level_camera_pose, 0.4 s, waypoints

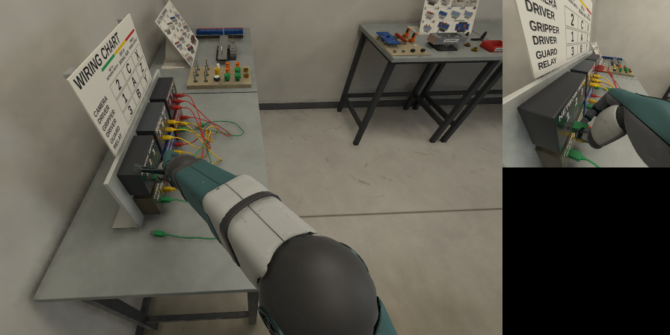R -268 532 433, -59 81 2, 3 0 100, 1, tips 14 36 124, 16 59 125, 7 45 63. Base. Head 53 49. Camera 698, 0 75 66, 100 0 0
R433633358441581502503500600001t500500500i500500500m500500500 B500500500 E500500

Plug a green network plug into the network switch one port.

R433633358441581502503500600000t507535482i508464479
